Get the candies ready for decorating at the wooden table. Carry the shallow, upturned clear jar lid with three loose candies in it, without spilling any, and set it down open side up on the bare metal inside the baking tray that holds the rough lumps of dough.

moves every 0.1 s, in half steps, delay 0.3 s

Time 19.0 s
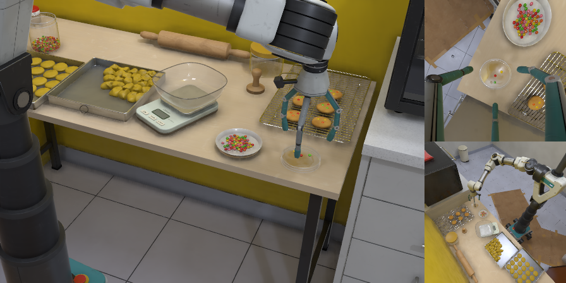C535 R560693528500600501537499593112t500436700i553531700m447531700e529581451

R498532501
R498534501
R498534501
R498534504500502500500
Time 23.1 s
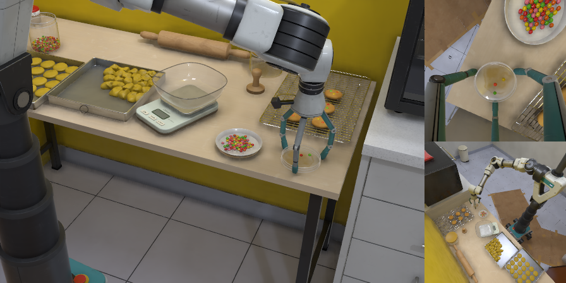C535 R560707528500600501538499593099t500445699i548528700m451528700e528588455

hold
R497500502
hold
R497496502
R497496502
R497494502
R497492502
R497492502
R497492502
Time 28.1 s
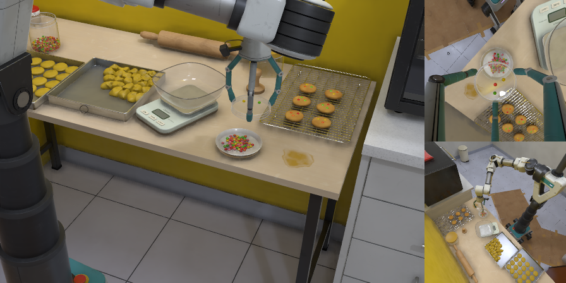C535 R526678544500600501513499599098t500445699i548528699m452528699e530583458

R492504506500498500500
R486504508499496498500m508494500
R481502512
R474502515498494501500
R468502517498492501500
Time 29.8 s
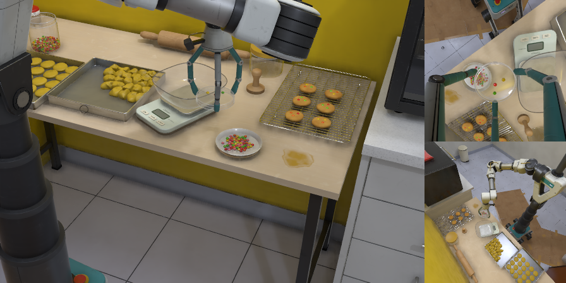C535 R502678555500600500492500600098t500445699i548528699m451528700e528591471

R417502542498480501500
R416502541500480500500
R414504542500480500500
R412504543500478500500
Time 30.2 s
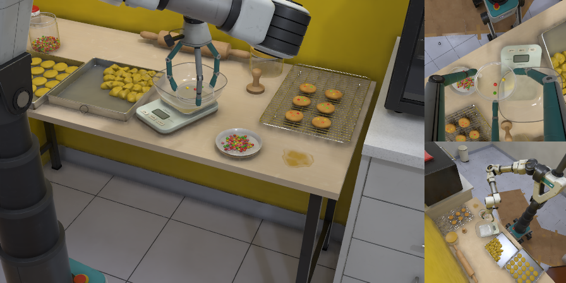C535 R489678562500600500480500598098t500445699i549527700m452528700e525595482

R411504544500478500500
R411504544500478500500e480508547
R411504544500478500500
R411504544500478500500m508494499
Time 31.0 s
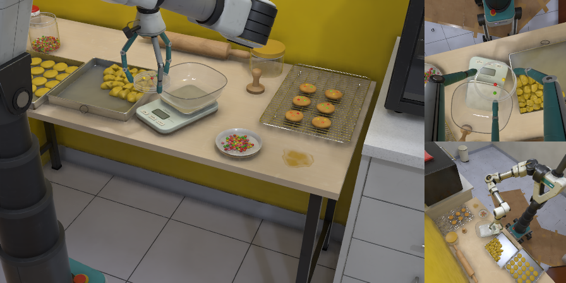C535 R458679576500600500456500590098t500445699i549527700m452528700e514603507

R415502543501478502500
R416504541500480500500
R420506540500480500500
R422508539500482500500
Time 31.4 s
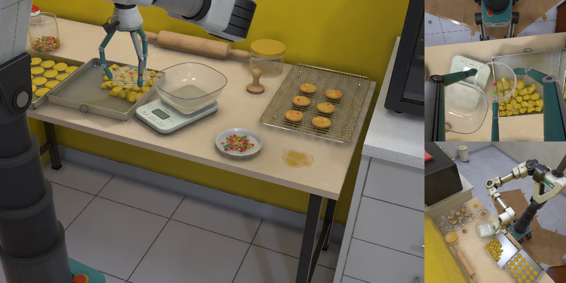C535 R443679583500600500445500583098t500445699i549527700m452528699e505605519

R426512538500482500500e468496531
R428516537500482500500
R432524536500484500500
R435530533501484502500
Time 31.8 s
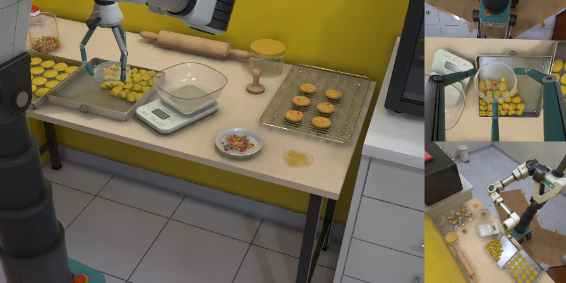C535 R429679590500600500435500576098t500445699i549527700m452528699e494607529

R440536530501486502500i491496500m508494500
R443540527501486502500
R448542527500488500500
R452542526500488500500
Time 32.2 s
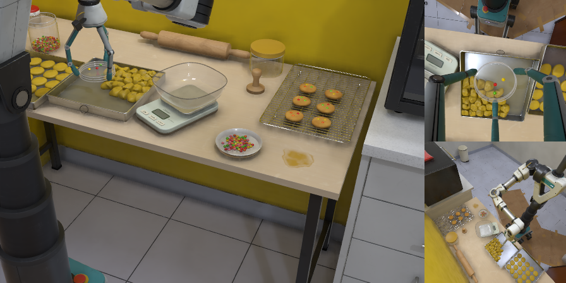C535 R418683595500600500428500570098t500445699i549527700m452528699e484607537

R458540521500490500500
R463538518501492502500
R469534516501492502500
R474530515
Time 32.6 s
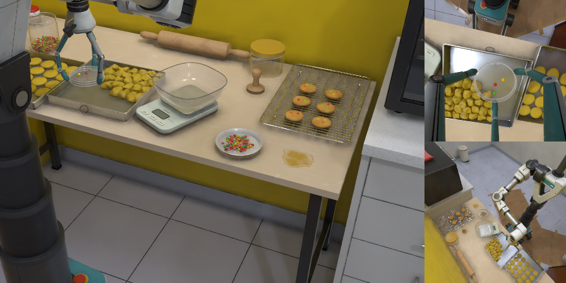C535 R409689600500600499423500564099t500445699i548528700m451528699e475609541

R482524513502496499500i492494500m510495500
R487518510
R492512506500498500500
hold
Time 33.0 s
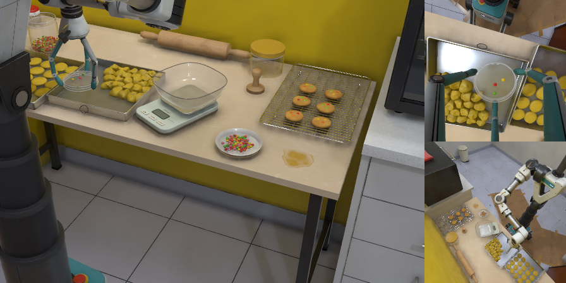C535 R404695602499600500421499561099t500445699i548528700m451528699e469611543

hold
hold
hold
hold
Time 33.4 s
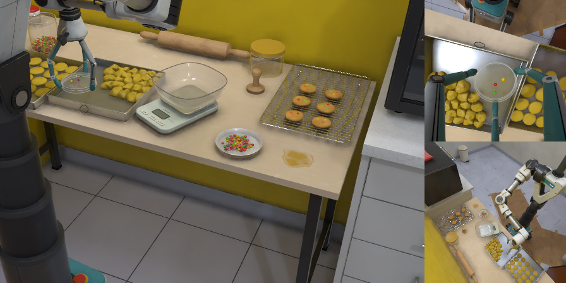C535 R403696602499600500420499560099t500445699i549528700m452528700e466612543

R501504504
hold
R501506504
hold
Rm508494499
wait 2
R500506503
hold
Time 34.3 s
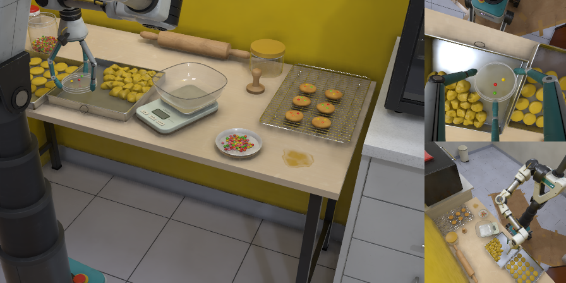C535 R403696602499600500420499560099t500445699i549528700m452528699e467612543

R500510503499500498500
R501514504
R501518504
R502522503
R502522503
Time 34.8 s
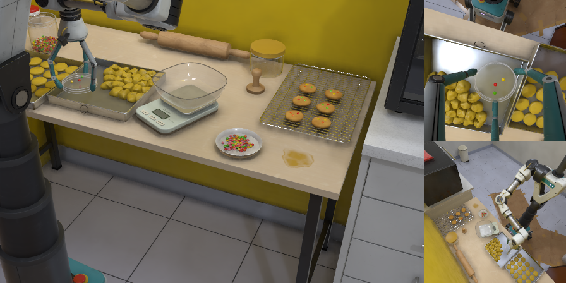C535 R403697602499600500420500560099t500445699i549528700m452528699e466612543

R502524503
R501522504
R500522503
R500522503
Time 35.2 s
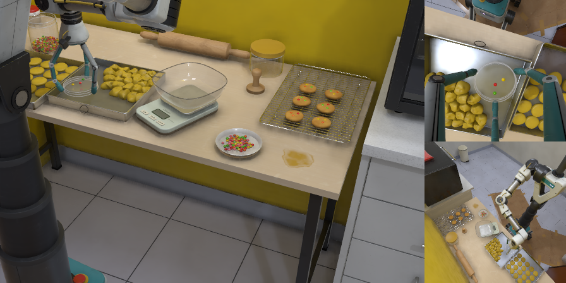C535 R403699602500600499420500560099t500445699i549528700m452528699e466613543

R500522503i491496499m508494500
R500520503
R500518503
R500516503
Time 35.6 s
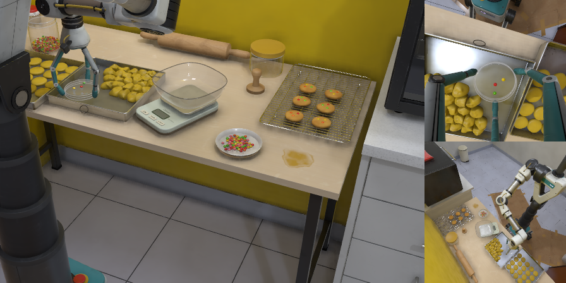C535 R404702603500600499420500560099t500445699i549528700m452528699e465614542

R500514503
R498512504
R498510504i492494500m510495500
R498510504
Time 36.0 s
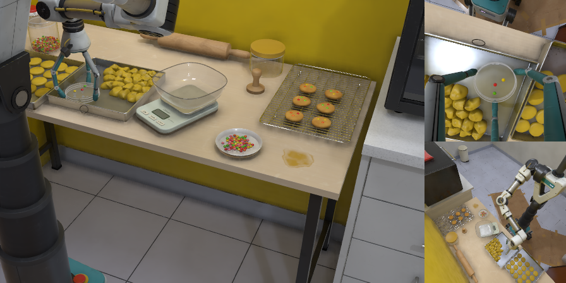C535 R404705602500600499420500560099t500445699i548528699m451528699e464615542

hold
hold
hold
hold
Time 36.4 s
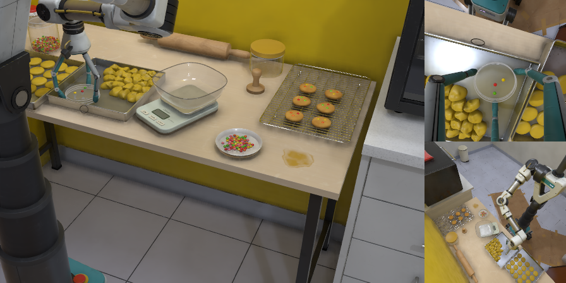C535 R404706603500600499420500560098t500445699i548528699m451528699e464616542

Rt500504500i496497500m505497500
Rt500499500i500500501m500500501
Ri501501500m499500500
Rt500498500i501501500m499501500
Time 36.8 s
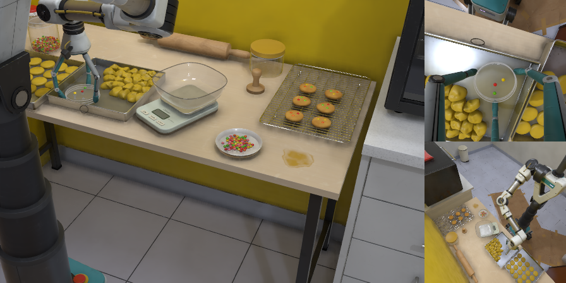C535 R404706603500600500420500560099t500445699i548528699m451528699e464616542

Rt500498500i502501500m498501500
Rt500497500i502501500m498501500
Rt500493500i506503500m493504500
Ri506503500m492505500
Ri504502500m493505500
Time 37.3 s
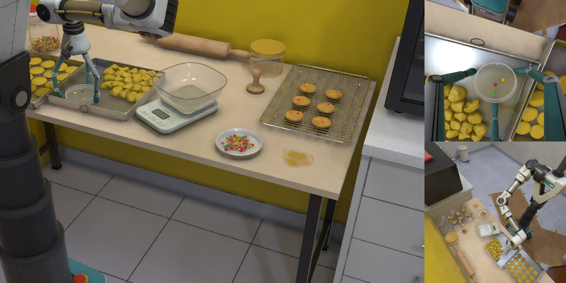C535 R404706603500600500420500560103t500443699i550529700m450529699e464616541

Rm496503500
hold
hold
R500502503m501500500
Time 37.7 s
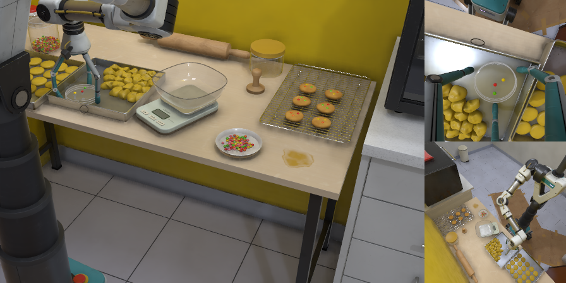C535 R404706603500600500420500560117t500436699i556532700m442533699e464616542

R500500503m501499500
R500494503m502498500e535490494
R500490503m503498500
R499486506
R499482506
R498474504
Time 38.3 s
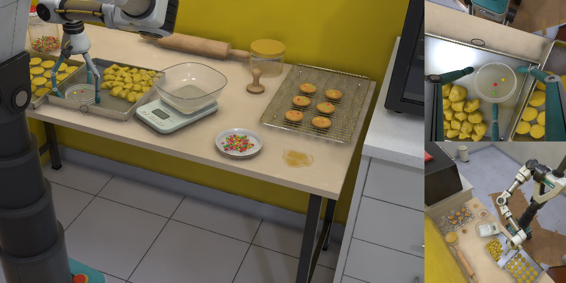C535 R404706602500600499420500560117t500436699i556532700m442533699e464616542

R498470504
R500468503
R498468504t500498500i502501500m498501500
R500464503t500492500i507504500m493504500
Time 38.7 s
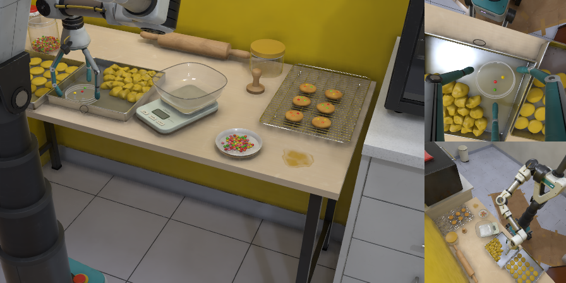C535 R404702603500600500420500560116t500436699i556532700m444532699e466614543

R500462503t500487500i511507500m489507500
R500460503t500484500i514509500m486508500
R500460503t500483500i515509500m485508500
R500458503t500483500i515508500m485508500
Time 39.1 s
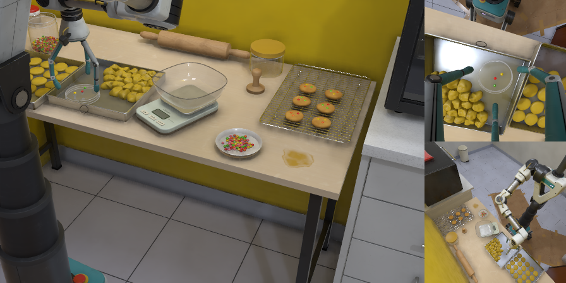C535 R404696603500600500420500560121t500433699i558533700m442534700e467611544

R500458503t500487500i511506500m489507500
R498458504
R498460504i502501500m498501500
R497460502e538476497
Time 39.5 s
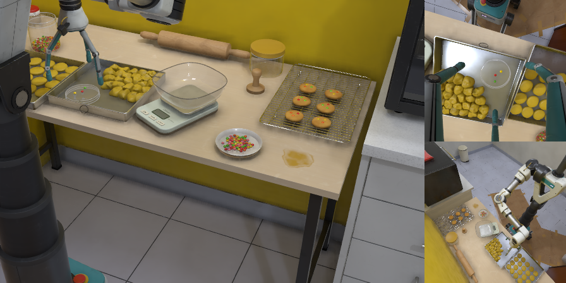C535 R404688603500600500420500560167t500410699i578545700m422545700e469609545

R500462503
R500464503
R500468503
R498472504
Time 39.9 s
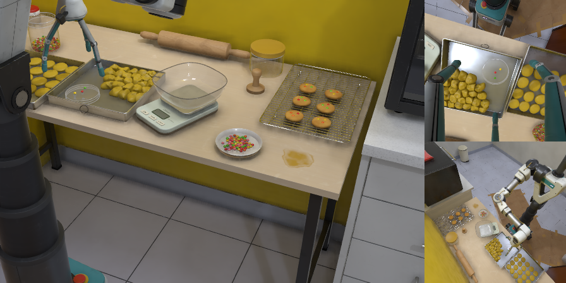C535 R404680603500600500420500560175t500403699i584548700m416548700e470605546

R498474504
R498480504
R498484504
R498490504
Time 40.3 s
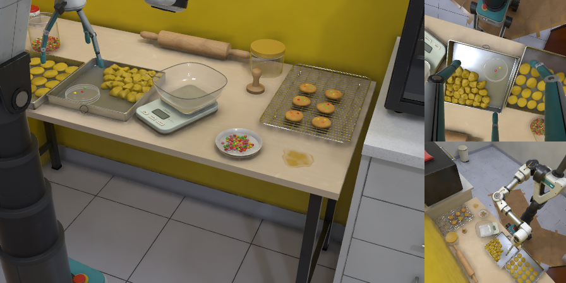C535 R404673603500600500420500560175t500403699i584548700m416548700e472602547

R500494503
hold
hold
hold
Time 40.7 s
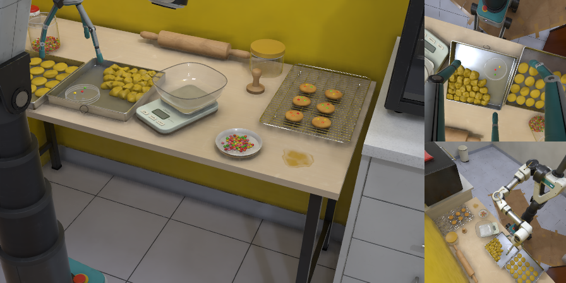C535 R404670603500600499420500560175t500403699i584548700m416548700e472601548

hold
R498504504
hold
hold
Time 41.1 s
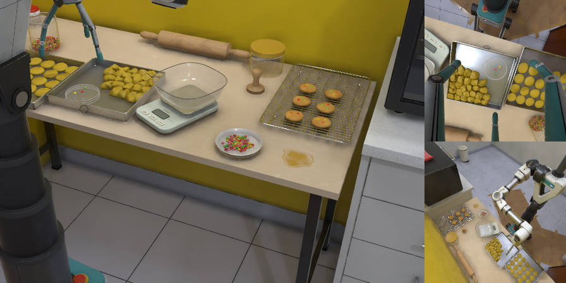C535 R404669602500600499420500560175t500403699i584548700m416548700e472600548

hold
hold
hold
hold
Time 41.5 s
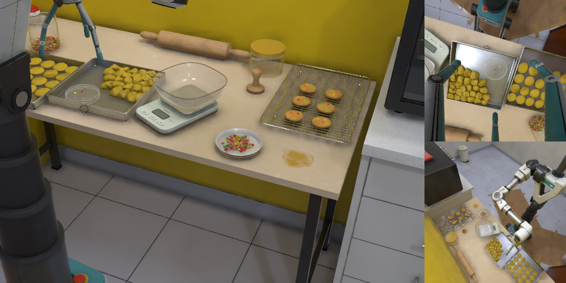C535 R404669603500600499420500560175t500403699i584548700m416548700e472600548

hold
hold
hold
hold
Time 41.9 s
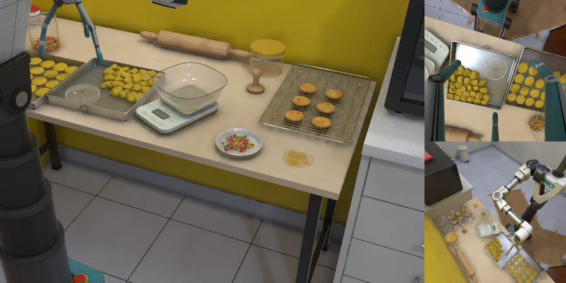C535 R404669603500600499420500560175t500403699i584548700m416548700e472600548

done
